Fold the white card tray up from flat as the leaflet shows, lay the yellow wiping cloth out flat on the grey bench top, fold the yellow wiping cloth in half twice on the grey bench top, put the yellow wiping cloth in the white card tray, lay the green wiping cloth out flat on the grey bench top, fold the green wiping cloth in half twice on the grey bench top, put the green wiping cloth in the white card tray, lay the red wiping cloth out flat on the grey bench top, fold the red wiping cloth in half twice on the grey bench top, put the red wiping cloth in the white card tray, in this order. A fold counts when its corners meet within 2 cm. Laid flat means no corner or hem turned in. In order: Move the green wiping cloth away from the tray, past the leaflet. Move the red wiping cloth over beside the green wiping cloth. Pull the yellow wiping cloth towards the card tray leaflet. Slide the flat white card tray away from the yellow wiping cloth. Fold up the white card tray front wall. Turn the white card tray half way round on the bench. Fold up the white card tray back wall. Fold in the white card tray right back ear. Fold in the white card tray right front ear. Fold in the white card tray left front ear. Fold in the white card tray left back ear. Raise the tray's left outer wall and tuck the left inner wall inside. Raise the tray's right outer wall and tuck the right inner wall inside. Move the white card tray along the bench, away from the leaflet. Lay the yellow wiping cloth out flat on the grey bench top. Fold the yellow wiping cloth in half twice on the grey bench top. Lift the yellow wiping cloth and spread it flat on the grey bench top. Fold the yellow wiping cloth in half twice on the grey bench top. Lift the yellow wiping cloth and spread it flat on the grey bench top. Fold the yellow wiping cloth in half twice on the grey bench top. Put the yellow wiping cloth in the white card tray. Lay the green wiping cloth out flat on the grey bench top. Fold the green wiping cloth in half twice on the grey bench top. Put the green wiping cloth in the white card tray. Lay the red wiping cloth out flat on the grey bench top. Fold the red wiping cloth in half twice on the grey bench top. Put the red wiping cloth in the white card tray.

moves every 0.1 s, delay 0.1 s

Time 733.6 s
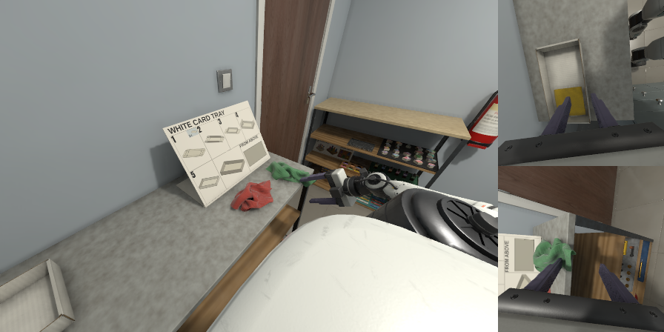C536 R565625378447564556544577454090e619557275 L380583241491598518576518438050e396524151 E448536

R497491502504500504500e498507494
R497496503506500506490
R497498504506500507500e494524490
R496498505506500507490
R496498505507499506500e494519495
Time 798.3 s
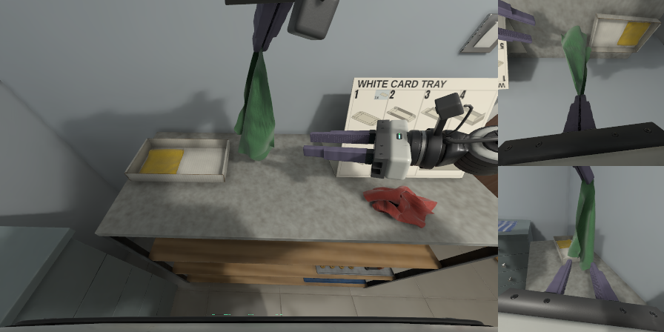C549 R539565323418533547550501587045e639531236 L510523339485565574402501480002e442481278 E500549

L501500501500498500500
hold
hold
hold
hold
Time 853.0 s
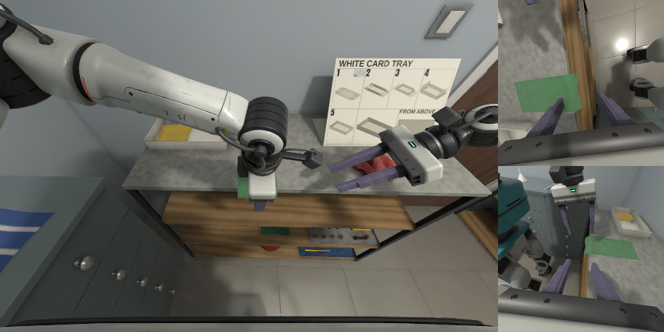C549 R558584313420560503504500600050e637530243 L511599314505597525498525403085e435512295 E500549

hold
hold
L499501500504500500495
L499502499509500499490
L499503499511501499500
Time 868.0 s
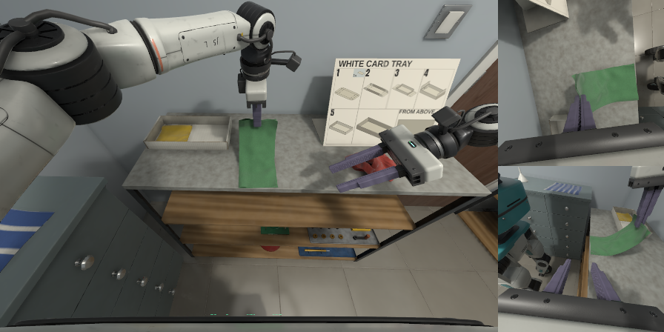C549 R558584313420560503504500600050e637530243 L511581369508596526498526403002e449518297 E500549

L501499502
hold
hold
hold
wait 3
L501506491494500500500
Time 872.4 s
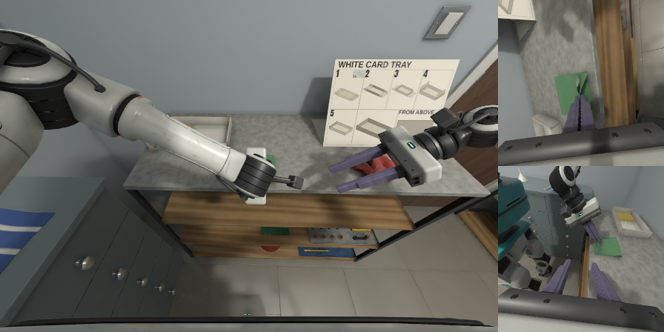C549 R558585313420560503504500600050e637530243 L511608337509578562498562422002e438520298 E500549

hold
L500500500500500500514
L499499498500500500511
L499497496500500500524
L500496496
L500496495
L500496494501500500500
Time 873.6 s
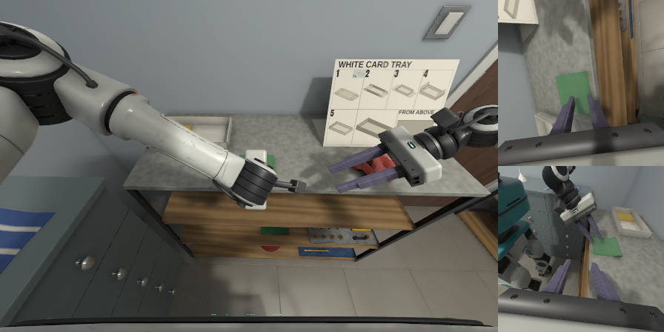C549 R558585313420560503504500600050e637531244 L511605333509577563498564423031e438518297 E500549

L500495491503500500500
L500494490505500500500
L501493489506500500500
L500493487506500500504
L500492486506500500500
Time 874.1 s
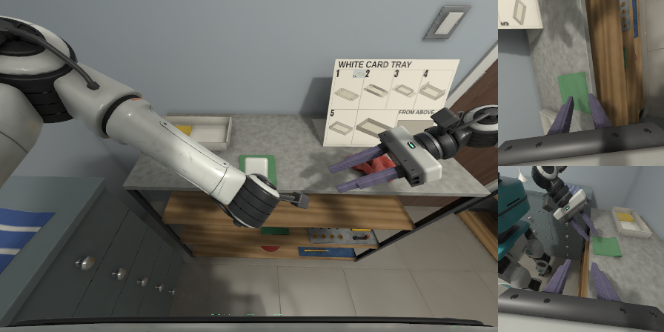C549 R558585313420560503504500600050e637531244 L511601327509572569498569428036e441517297 E500549

L499492486506499500500
L500495491
L500499497501500500500
hold
hold
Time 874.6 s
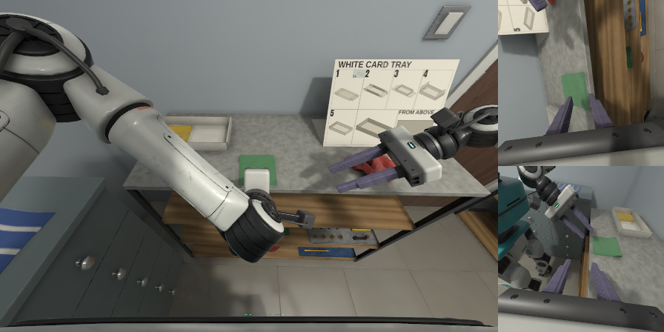C549 R558585313420560503504500600050e637531244 L511598321509566574499575434040e445517297 E500549

L505502503495500501500
L510504505489499502505
L512504506487499501500
L511504505486499501500e496498499
L510504505486499501500
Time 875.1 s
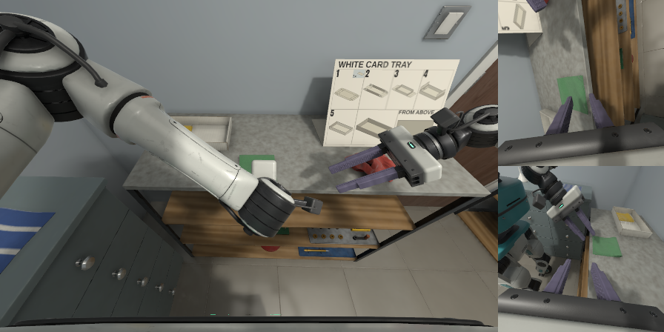C549 R558585313420560503504500600050e637531243 L514600323507575565498566425040e444517297 E500549

L510504504487500501505
L509505503487500501500
L508505503487500500500
L508505504486500500500
L508507504486500500500
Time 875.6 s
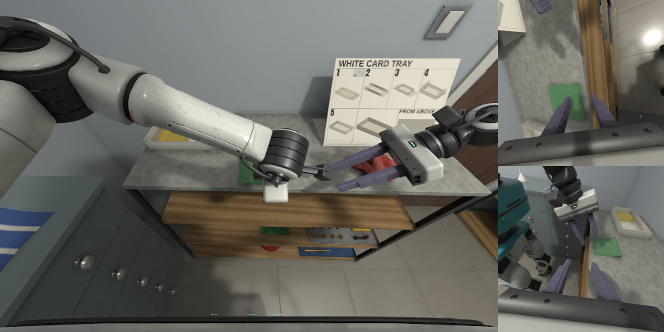C549 R558584313420561503504500600050e637530243 L519602326505590544498544410050e444518297 E500549

L508508503486500500500
L506508502486500500500
L505507501486500500500
L504508500487500500500
L503508499491500500500
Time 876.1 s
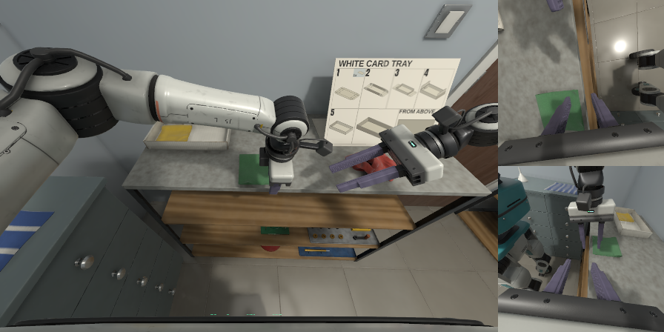C549 R558584313420561503504500600050e637530243 L523607327505598518498518402050e446525298 E500549

L502508498
L501507497499500500500
L501506497
L502504496
L503503493
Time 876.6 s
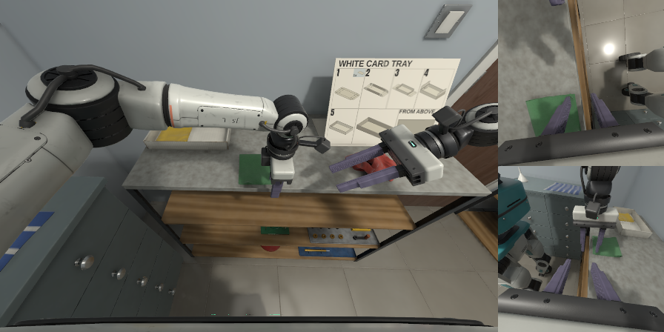C549 R558584313420560503504500600050e637530243 L524612326504599509498510400050e448528298 E500549

L503502493
L502501494
L502502496
L501504498
L500505499
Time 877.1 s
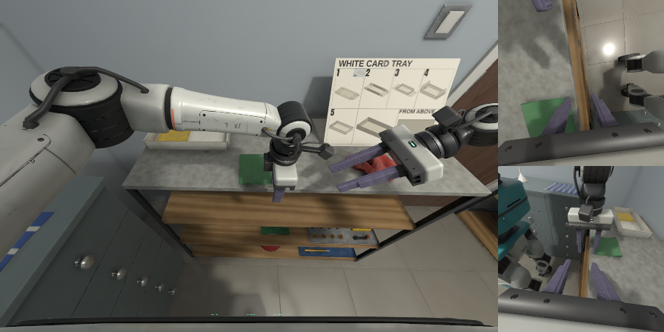C549 R558584313420560503504500600050e637530243 L525613323505599510498510401050e449529298 E500549

L500504500
hold
L500502500
hold
L500502500499500500500
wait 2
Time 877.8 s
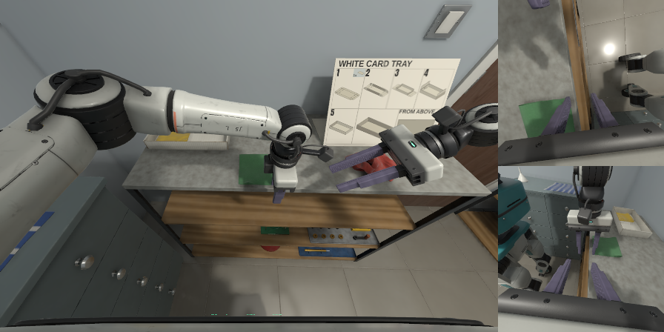C549 R558584313420560503504500600050e637530244 L526614323504599510498510401050e449529298 E500549

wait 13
L500501500
L500498500500500500500
L499495500
L498491500501500500500
L498489500502500500505
L498490501504500500500
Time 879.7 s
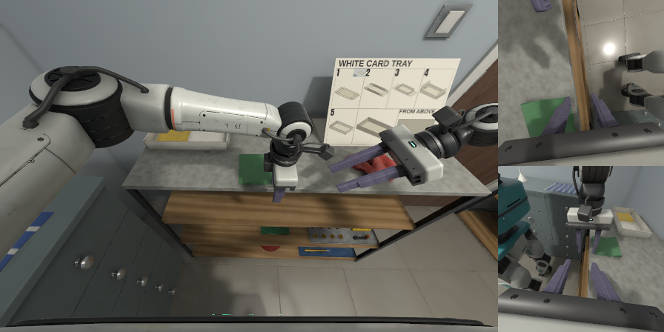C549 R558584313420560503504500600050e637530243 L525612322504599511498511401050e449528298 E500549

L498493502507500500510
L496494502509500500500
L493494502509500500505
L491495501509500500500
L491495500509500500505e493487498
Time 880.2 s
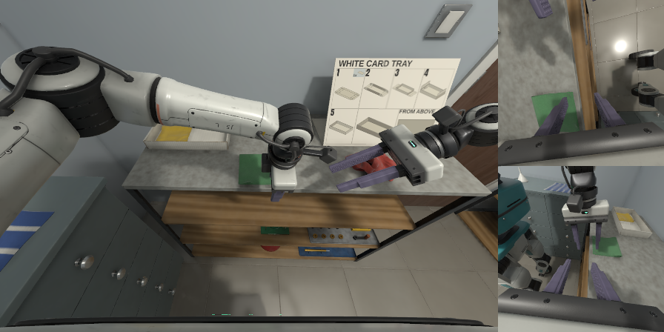C549 R558584313420560503504500600050e637530243 L523607323504597524498524403065e446523298 E500549

L490496500509500500500
L490497500508500500500
L493499500505500500500
hold
L500500500
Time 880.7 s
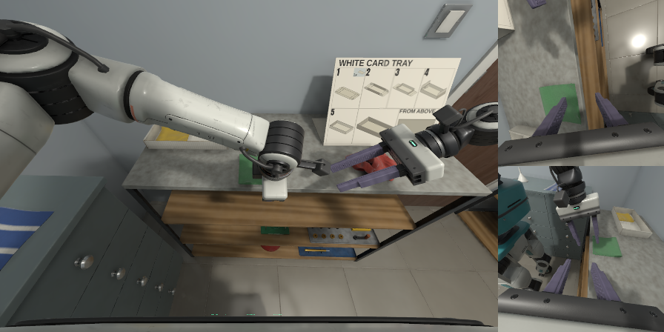C549 R558584313420560503504500600050e637530243 L518604323505593537498537407070e443518297 E500549

hold
L500499502500500500488
L499496513499500499500
L498492524498500499477
L497491529498501499500
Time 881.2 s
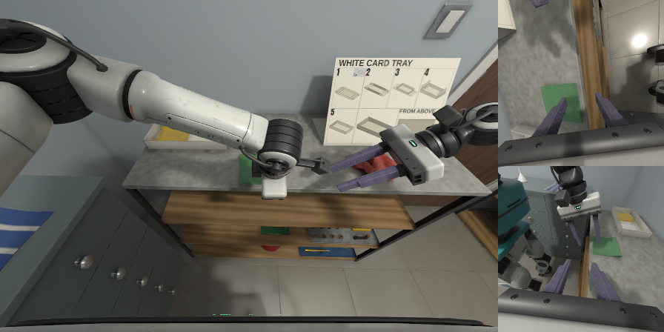C549 R558584313420560503504500600050e637530243 L518604326505593538498538407065e442518297 E500549

L497492528498501499489
L497494527498500499500
L497495526498500499489
L498496524498500499500
L498498523498500499494
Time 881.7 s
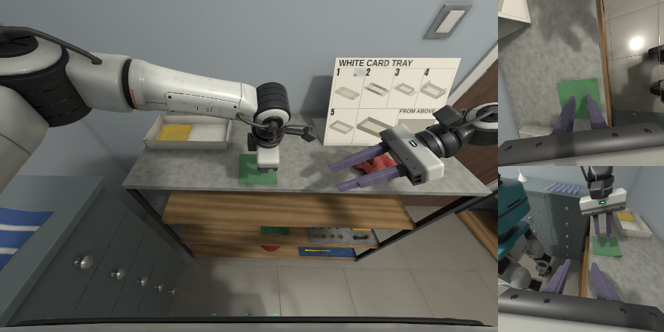C549 R558584313420561503504500600050e637530243 L516600341507594533498533406025e439519297 E500549

L499501522498501499500
L499502523499501499493
L499503523499500500500
L499505522499500500496
L500506519499500500500
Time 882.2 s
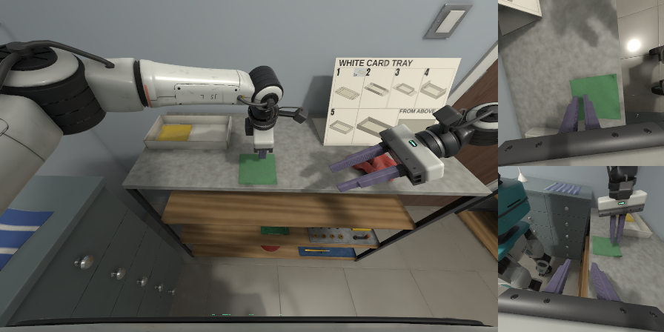C549 R558584313420561503504500600050e637530243 L515600353508595530498530405012e442523298 E500549

L499506517499500500494
L499507513498500500500
L499507509
L500508504
L500508502
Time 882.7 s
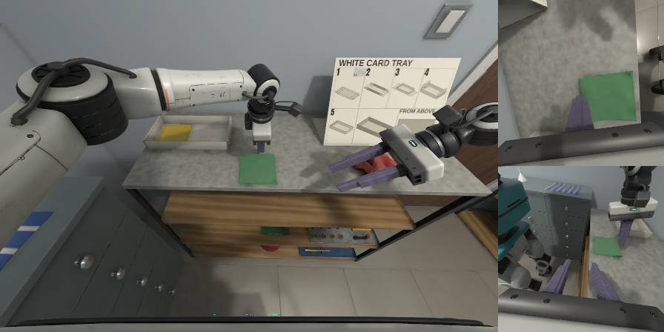C549 R558584313420561503504500600050e637530243 L515604361508596526498526404000e447528298 E500549

L500508502
L500507502
L500506501
L500504502
L500503503
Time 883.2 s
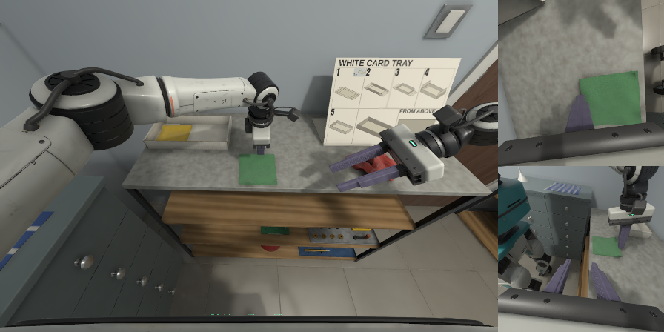C549 R558584313420560503504500600050e637530243 L515608362508596527498527404000e447530299 E500549

L500504503
L500505503
L500505503
L500505502
L500504502
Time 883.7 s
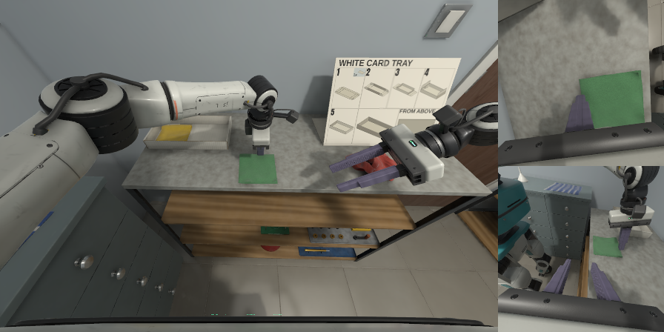C549 R558584313420560503504500600050e637530243 L515610364508596527498527404000e449532299 E500549

hold
hold
L500497500
L499494501
L499490501
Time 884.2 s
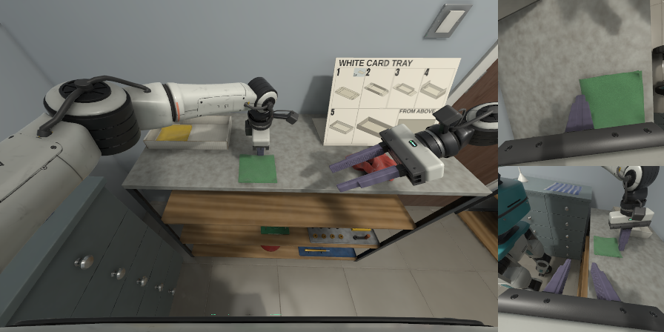C549 R558584313420560503504500600050e637530243 L515611364508596527498527404000e449532298 E500549

L500488500500500500514
L500488500503500500510
L500489499506500500520
L499490495507500500500
L497490490507500499530e484483500
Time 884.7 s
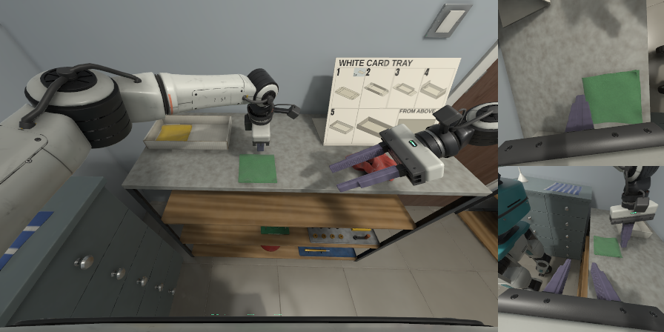C549 R558584313420560503504500600050e637530243 L515605364508595531498531405000e447528298 E500549

L496490487507500500500
L496490484508500500510
L496491481507500500500
L496491482506500500500
L498494489504500500500
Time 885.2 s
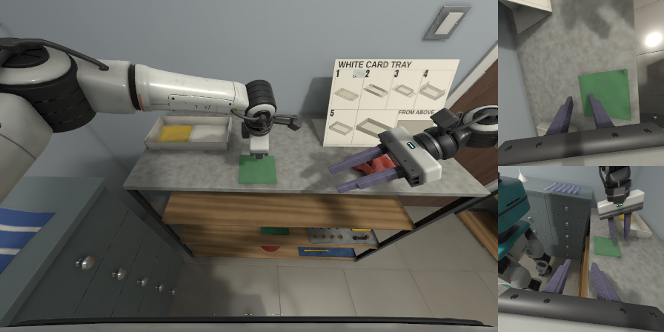C549 R558585313420560503504500600050e637531244 L513600357509589544498545411040e438521298 E500549

hold
L500500500
hold
L500500497500500500512
L500497485504500500500
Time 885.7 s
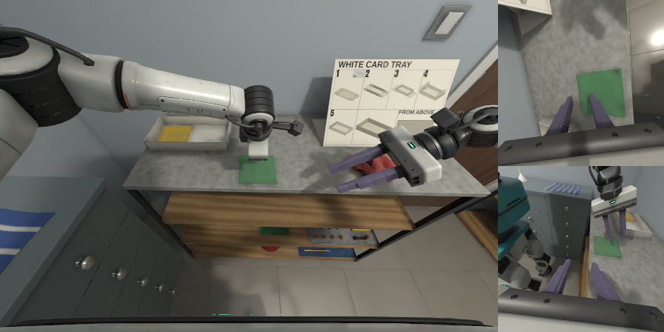C549 R558585313420560503504500600050e637531243 L512598354509588548498548412040e436519297 E500549

L499494472507500500525
L498493467509500500500
L497495470509500500537
L497498474509500500500
L498498477509499500540
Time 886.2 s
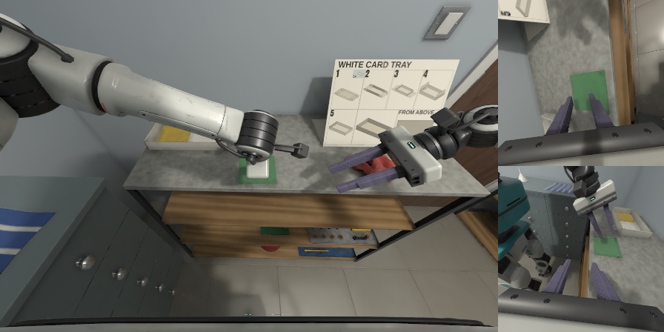C549 R558585313420560503504500600050e637531244 L512596342509582557498557418040e434515296 E500549

L499499482509499500521
L499500487508500501506
L500507490506500501500
L500515493505500500503e513508502
L500525494505500500500
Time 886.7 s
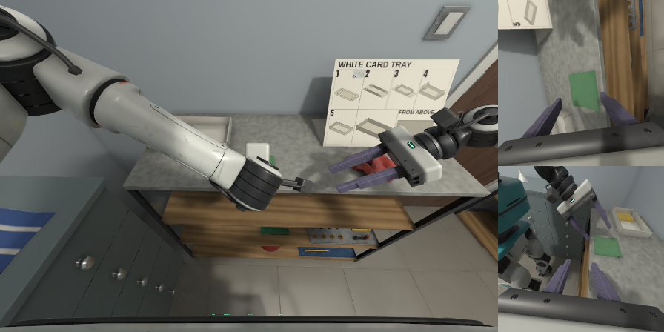C549 R558585313420560503504500600050e637531244 L511595332508571570499571429094e439515297 E500549

L500531495505500500503
L500532497504500500500
L500529498504500500500
L500522501
L501515504
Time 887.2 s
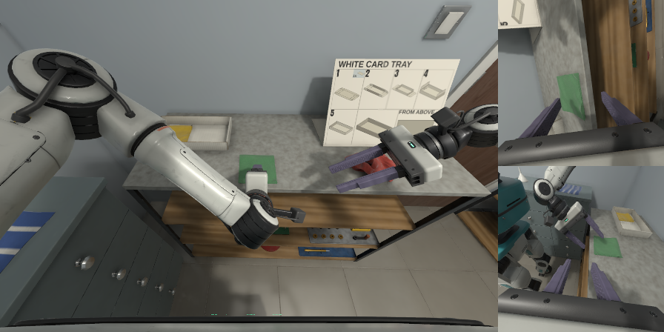C549 R558584313420561503504500600050e637530243 L511610329508564576499577436100e447526298 E500549

L500512506
L500511505
L500511503
L500511501
L500509500
